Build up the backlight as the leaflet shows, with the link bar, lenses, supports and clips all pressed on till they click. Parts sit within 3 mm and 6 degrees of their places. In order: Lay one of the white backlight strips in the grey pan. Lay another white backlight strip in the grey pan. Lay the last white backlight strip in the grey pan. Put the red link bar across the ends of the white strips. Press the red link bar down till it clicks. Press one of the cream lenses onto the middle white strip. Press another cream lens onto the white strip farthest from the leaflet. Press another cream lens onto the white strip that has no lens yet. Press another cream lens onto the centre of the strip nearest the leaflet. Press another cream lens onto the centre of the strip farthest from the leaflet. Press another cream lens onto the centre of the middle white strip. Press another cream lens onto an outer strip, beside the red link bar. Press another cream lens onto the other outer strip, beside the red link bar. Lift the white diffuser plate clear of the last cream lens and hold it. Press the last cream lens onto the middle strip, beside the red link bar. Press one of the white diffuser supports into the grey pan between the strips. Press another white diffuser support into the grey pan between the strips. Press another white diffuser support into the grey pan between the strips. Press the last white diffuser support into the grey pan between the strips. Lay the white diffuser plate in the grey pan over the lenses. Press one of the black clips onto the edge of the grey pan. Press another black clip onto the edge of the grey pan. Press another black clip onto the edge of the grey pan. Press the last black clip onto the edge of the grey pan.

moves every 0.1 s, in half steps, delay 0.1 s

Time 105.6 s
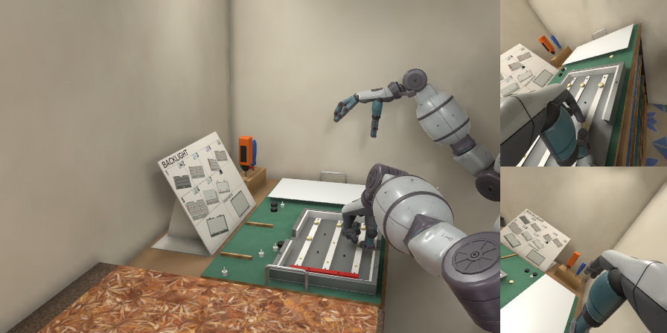C516 R594584660463593509410462521119t521486652i530630654m506630655e709624620 L572646541500600500546500411008t524461633i526423635m509444579e588593403

L501496502m500502509
L501478502m500500507
L498460504500498500500m500500505
L488450528500492500500
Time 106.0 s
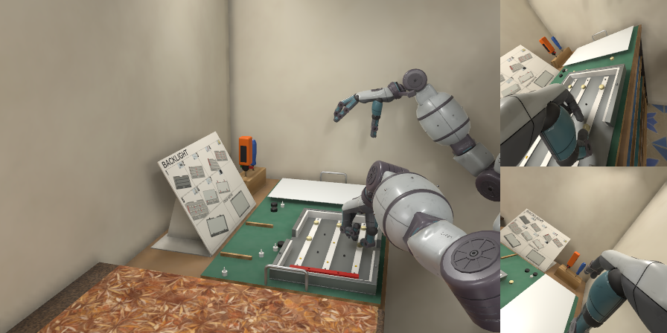C516 R594584660463593509410462521119t521486652i530630654m506630655e709624620 L572643542500600500546500411008t524462633i526422635m509446590e588592403

L477452558500484500500t500499500
L468466579500480500500
L463484590500478500500e474516602
L462494595498476501500
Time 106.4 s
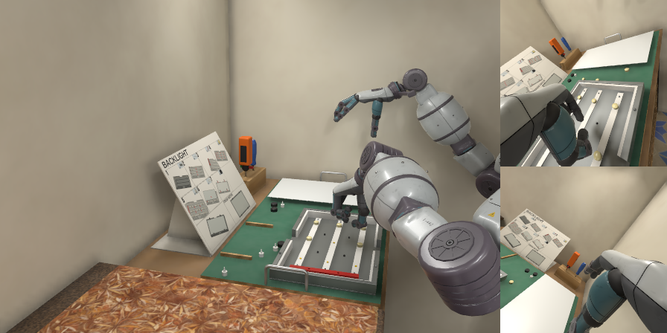C516 R594584660463593509410462521119t521486652i530630654m506630655e709624620 L567634554501600500556500417007t524461633i526422635m509446592e583593415

L462498595498474501500
L461500594501474502500
L458500593501474502500
L461500594500474503500e496502608
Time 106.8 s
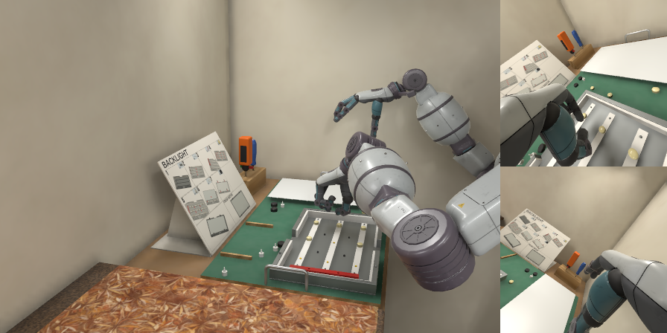C516 R594584660463593509410462521119t521486652i530630654m506630655e709624620 L559634574501600500571499429007t524461633i526422635m509446592e580597438

L461500594500474503500e498496609
L461502594501476504500e503496608
L459506595501476504500e508494609
L461516591500478503500e513492606
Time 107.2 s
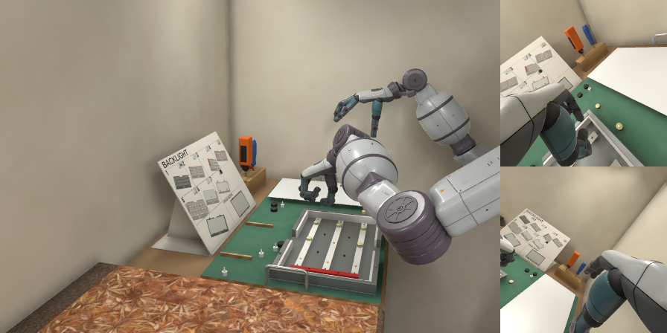C516 R594584660464593509410462521119t521486652i530630654m506630655e709624620 L550634594501600500583499444007t524461633i526422635m509446592e579597462

L462522585501480502500e518490598
L474536560502484503500e520498569
L487542534501488504500
L495528511
